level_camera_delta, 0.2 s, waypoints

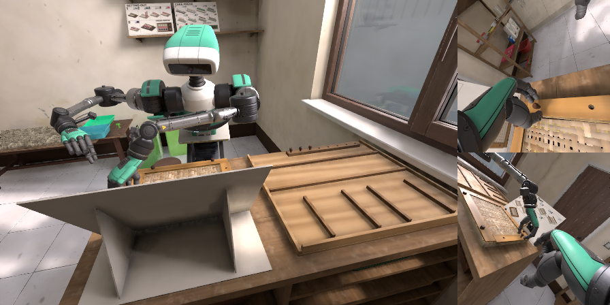R -507 363 632, 36 88 -32, 65 -48 -58, 50, tips 15 2 124, 15 91 125, 6 44 74, -9 40 66, -21 40 59. L -336 424 501, 1 100 -3, 78 1 63, 24, tips 15 -27 124, 24 -66 126, 6 -66 125, -10 -41 61, -22 -40 56. Base. Camera 476, -2 49 87, 100 4 0

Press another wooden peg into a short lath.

R500500500500500500499t500500500i500500500m500500500r500500500l500500500 L500495500500500500501t500500500i500500500m500500500r500501505l500500501 B500500500
